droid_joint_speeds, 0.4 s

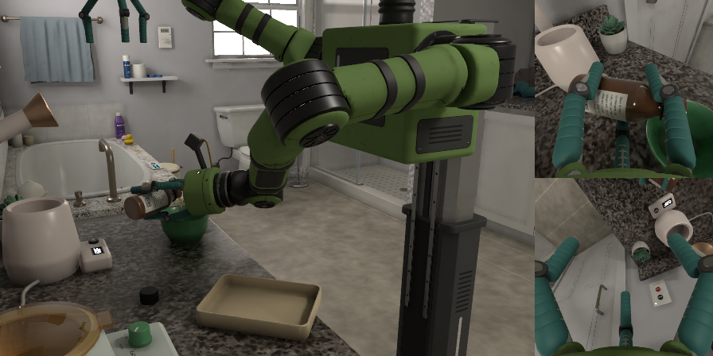R joints 125 36 -94 68 -69 115 -144, 503 -241 385, 0 0 -100, 0 100 0, 102. L joints 88 7 -128 110 -21 -68 -37, 494 -140 107, 76 -63 -16, -56 -76 33, 55. Torso joints 732. Camera 671 736 377, -42 -87 -26, -90 44 -1

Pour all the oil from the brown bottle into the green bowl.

[0.00, 0.01, 0.00, 0.01, 0.00, -0.01, 0.00, 0.00, -0.02, -0.02, 0.00, -0.01, -0.04, -0.03, -0.25, 0.51, 0.003]
